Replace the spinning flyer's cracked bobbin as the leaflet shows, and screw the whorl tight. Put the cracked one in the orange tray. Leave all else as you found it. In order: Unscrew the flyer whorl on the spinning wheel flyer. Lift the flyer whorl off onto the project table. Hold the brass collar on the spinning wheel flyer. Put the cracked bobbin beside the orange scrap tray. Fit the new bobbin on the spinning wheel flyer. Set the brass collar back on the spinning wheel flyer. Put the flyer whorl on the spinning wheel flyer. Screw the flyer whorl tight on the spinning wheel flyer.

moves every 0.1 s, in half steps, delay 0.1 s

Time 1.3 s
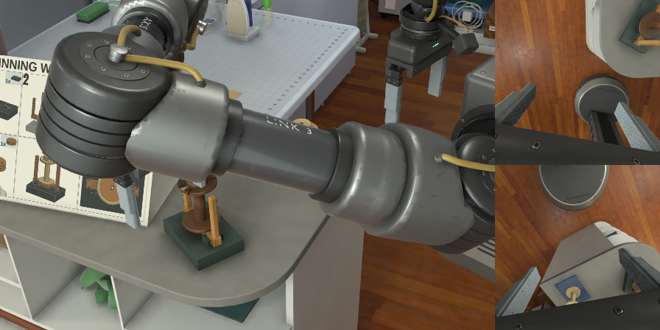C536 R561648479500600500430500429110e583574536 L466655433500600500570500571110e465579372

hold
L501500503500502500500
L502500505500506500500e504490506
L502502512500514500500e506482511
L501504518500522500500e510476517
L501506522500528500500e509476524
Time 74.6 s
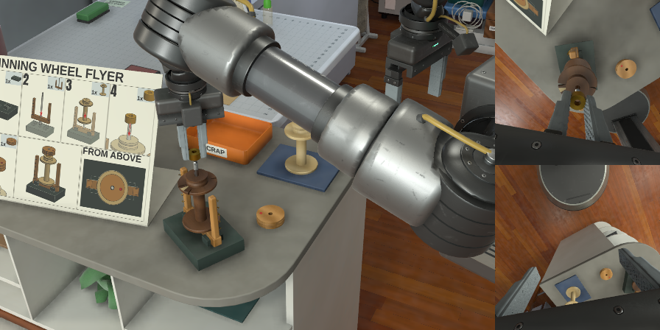C536 R561648479500600500430500429110e583574536 L470677495500600500598500518019e479588436

hold
hold
R496502500500504500460 L501494494
R488504502497510501460e505494502 L501486487
R480508502495516502460e513488506 L501478477502498501500
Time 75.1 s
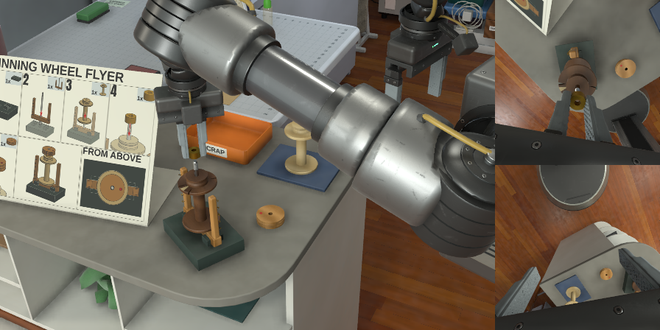C536 R560649479500600500428500430106e583574536 L470676495500600500598500518019e478587435

R470510504492522503463e516486507 L501474468504496502500
R459514504490530502500e512494507 L498472454512490503500
R451516507488536503500e511498509 L496472444519484506500
R447518507487538505500e509500508 L493476436522480510500
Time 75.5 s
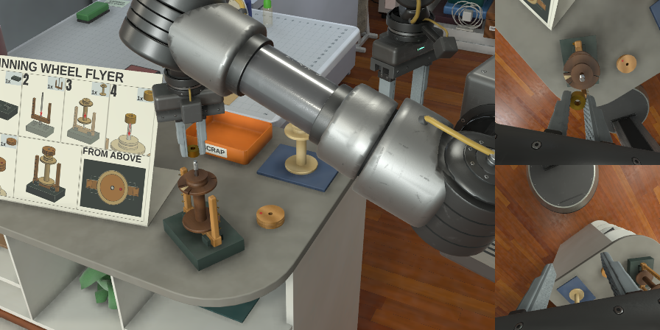C536 R555651480499600495419496441062e585572537 L470672489498600503598501521019e474584427

R447516507489538506500e508500508 L495478432524480510500
R448518508489538506500e505502504 L496480433524480510500
R450518511488538503500e499514508 L496480433524480510500
R448518510487538505500 L495480432522480510500
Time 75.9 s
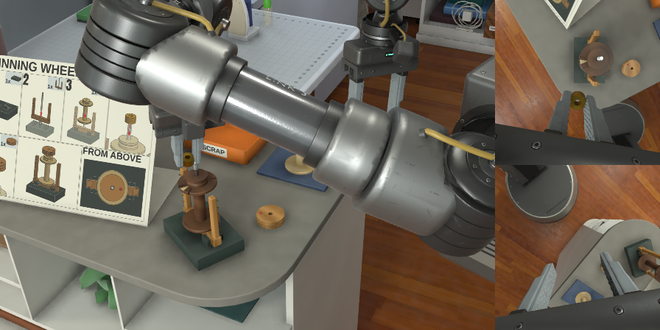C536 R545654482494599488407490464062e586573538 L469667476490598519594503535019e466582405

R446518509487538505500 L493480431522480510500
R448518508489538506500 L494482434524480510500
R448518508488538503500 L494482434524480510500
R448516508488538503500 L495482441520482509500e502504420
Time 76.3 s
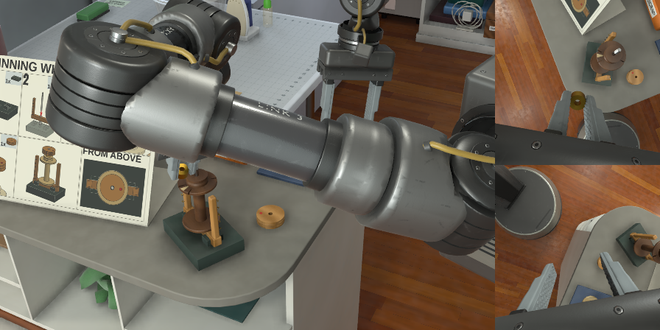C536 R534658484487598482401485491062e585578540 L468663462479592532587503548019e463583385

R446516509489538504500 L497484451516484507500
R448518510489538506500 L497488466513488506500
R447520512489538506500 L499492478507492503500
R447520512487538505500 L498496488504496502500
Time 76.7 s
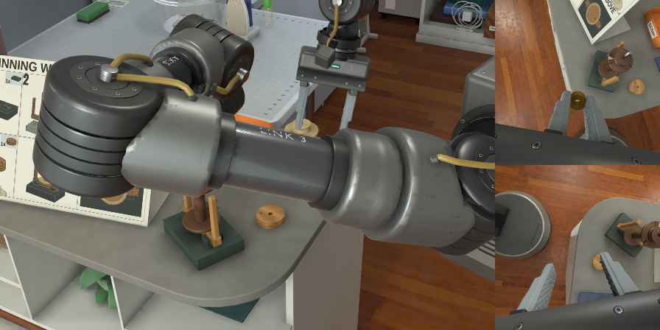C536 R523661485479595479403483519062e582585541 L467660452470586541581501558019e464584371

R448518510488538503500
R448516510488538503500
R450516511489538506500
R447516512489538506500
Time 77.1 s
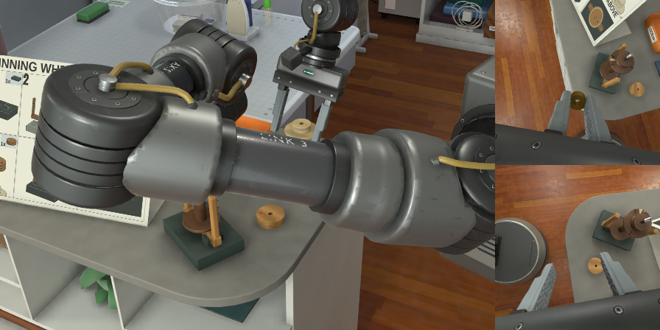C536 R513665487471593477412484545062e580592542 L467660451469585542580500560019e464584369

R447518512489538506500
R447516512489538504500
R447516512488538503500
R447516512487538505500
